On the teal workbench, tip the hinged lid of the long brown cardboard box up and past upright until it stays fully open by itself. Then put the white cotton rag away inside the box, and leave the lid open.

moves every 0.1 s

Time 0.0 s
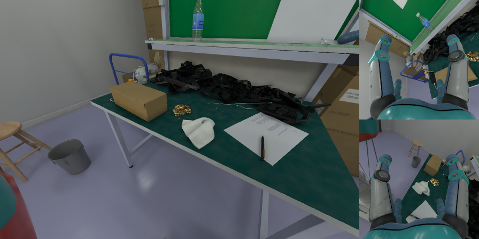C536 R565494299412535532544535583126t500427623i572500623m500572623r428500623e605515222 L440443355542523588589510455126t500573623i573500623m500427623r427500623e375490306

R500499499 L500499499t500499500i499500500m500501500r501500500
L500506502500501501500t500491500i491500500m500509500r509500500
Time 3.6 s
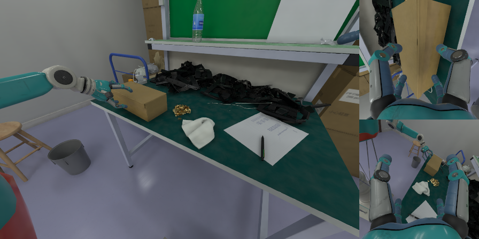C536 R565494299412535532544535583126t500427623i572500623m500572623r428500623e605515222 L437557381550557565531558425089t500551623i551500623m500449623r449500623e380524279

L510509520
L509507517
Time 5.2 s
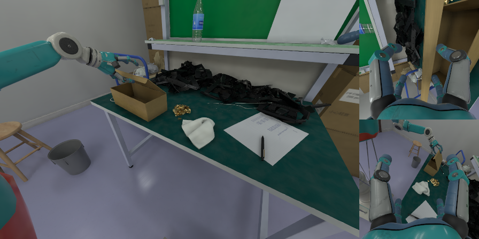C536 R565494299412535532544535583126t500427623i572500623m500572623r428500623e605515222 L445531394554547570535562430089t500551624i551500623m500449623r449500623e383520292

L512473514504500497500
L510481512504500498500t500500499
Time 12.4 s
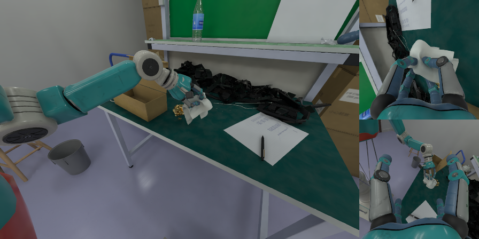C536 R565494299412535532544535583126t500427623i572500623m500572623r428500623e605515222 L516546356572561533490556418014t500517623i512500623m500489623r489500623e418533303

L470457517500494499500
L470460517500494500500i458500459
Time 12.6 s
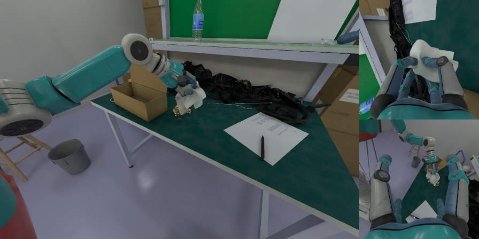C536 R565494299412535532544535583126t500427623i572500623m500572623r428500623e605515222 L510537360570561536494556418014t500516622i511500623m500489623r489500623e414530305

L474464516501495500500
L480472512501496500500
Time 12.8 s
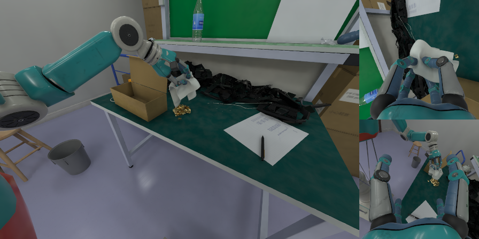C536 R565494299412535532544535583126t500427623i572500623m500572623r428500623e605515222 L504530364569561539497557418014t500516622i511500623m500489623r489500623e411527308

L488483507
L495492502m500542458
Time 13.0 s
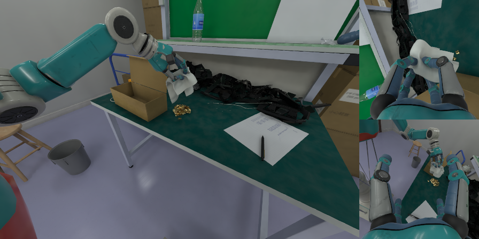C536 R565494299412535532544535583126t500427623i572500623m500572623r428500623e605515222 L502527365569561540498557418014t500516622i511500623m500489624r489500623e409525309

L498497500500499500500
hold
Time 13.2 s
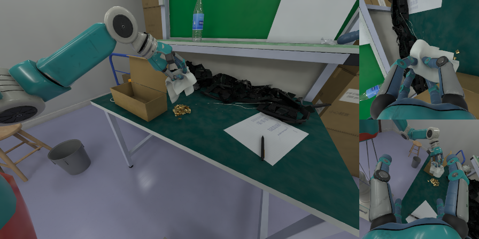C536 R565494299412535532544535583126t500427623i572500623m500572623r428500623e605515222 L502527365568561541498557418014t500516622i511500623m500489624r489500623e409525309

hold
hold
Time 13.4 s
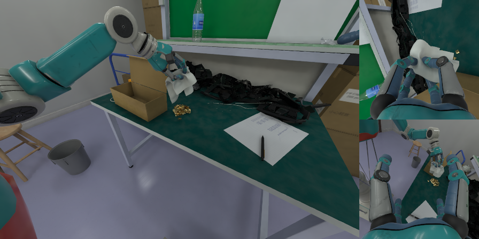C536 R565494299412535532544535583126t500427623i572500623m500572623r428500623e605515222 L502527365568561541498557418014t500516622i511500623m500489624r489500623e409525309

hold
L488497508499497500500
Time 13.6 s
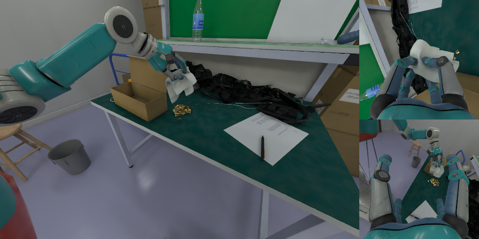C536 R565494299412535532544535583126t500427623i572500623m500572623r428500623e605515222 L502527365568561541499557418014t500516622i511500623m500489624r489500623e409525309

L475495517499494500500
L465493523500492500500
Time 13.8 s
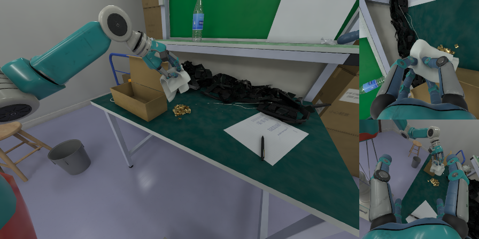C536 R565494299412535532544535583126t500427623i572500623m500572623r428500623e604515222 L495526370566561544503556417014t500516622i511500623m500489624r489500623e406524309

L459491527500491500500
L456491529499490500500
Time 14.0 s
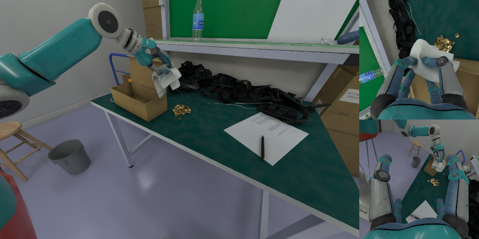C536 R565494299412535532544535583126t500427623i572500623m500572623r428500623e605515222 L486525377563561548509556418014t500516622i511500623m500489624r489500623e402522308

L456491530500489500500
L456492529500489501500
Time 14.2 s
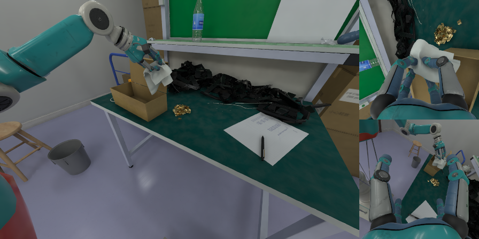C536 R565494299412535532544535583126t500427623i572500623m500572623r428500623e605515222 L476523383559561553515556419014t500516622i511500623m500489624r490500623e398520308

L456494530499489501500
L458502530498490501500
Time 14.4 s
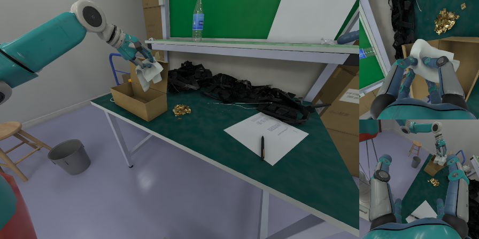C536 R565494299412535532544535583126t500427623i572500623m500572623r428500623e605515222 L466523390554562557521555419014t500516622i511500623m500489624r490500624e396518308

L462511529497492503500
L469523525495494504500
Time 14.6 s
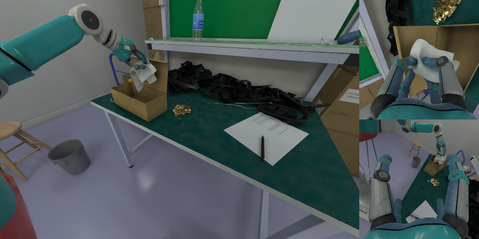C536 R565494299412535532544535583126t500427623i572500623m500572623r428500623e605515222 L459527397549565558524554419014t500516622i511500623m500489624r490500624e394516308

L476531522494496505500
L481536519494497505500i459500460
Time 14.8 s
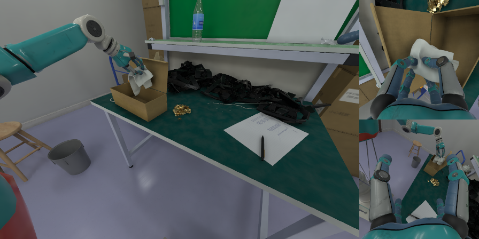C536 R565494299412535532544535583126t500427623i572500623m500572623r428500623e605515222 L454535402546570556524551417014t500516622i511500623m500489624r490500624e395515310

L483537518494498505500
L484535516495498504500
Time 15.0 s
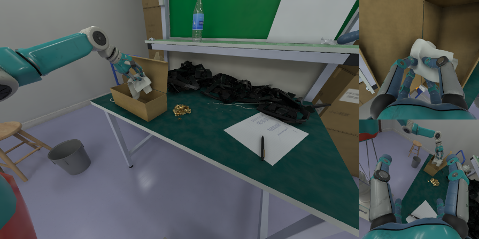C536 R565494299412535532544535583126t500427623i572500623m500572623r428500623e605515222 L450543406542573553523548415014t500516622i510500623m500489624r490500624e397516311

L486530513496498503500
L487527511496499503500
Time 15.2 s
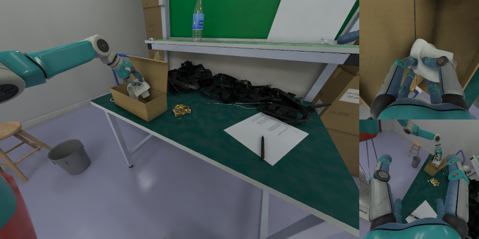C536 R565494299412535532544535583126t500427623i572500623m500572623r428500623e605515222 L447550408540576551523546414014t500516622i510500623m500489624r490500624e400516313

L487525511497500503500
L486525511497499502500r541500458
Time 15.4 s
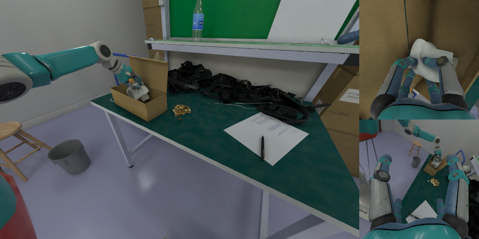C536 R565494299412535532544535583126t500427623i572500623m500572623r428500623e605515222 L444556411539578549521545413014t500516622i510500623m500489624r490500624e402516314

L486526510497499502500
L489523509498500502500
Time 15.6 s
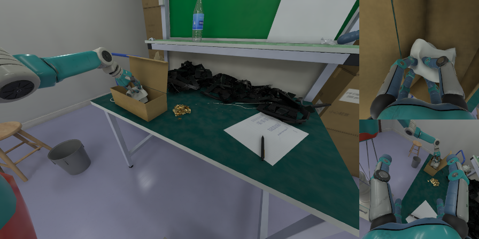C536 R565494299412535532544535583126t500427623i572500623m500572623r428500623e605515222 L441562413538579548521543412014t500516622i510500622m500489624r490500624e405515316

L490518507498500502500
L494509504
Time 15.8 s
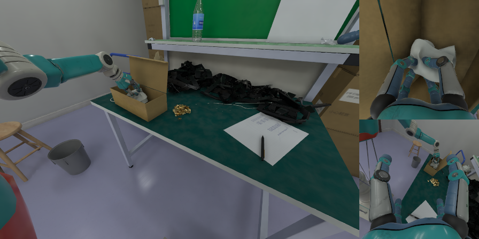C536 R565494299412535532544535583126t500427623i572500623m500572623r428500623e605515222 L439566415537580547521542412014t500516622i510500622m500489624r490500624e408515318

hold
hold
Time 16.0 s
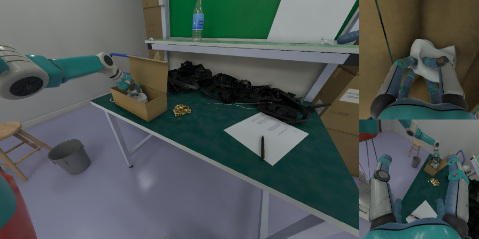C536 R565494299412535532544535583126t500427623i572500623m500572623r428500623e605515222 L439566415537580547520542412014t500516622i510500622m500489624r490500624e409514319

hold
hold
